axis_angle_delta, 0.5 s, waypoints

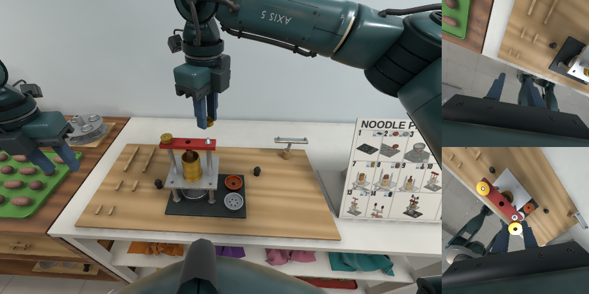R 448 -7 312, 0 0 -100, 79 -62 0, 27. L 401 311 243, 1 0 -100, 3 -100 0, 42. Base. Camera 112 -7 539, 73 -7 -68, -9 -100 0

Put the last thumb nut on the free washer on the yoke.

right position: -0.2 0.1 -4.2; rotation: -0.44 0.55 -0.71 0.1; gripper: 1.7
base: 0.0 0.0 0.0
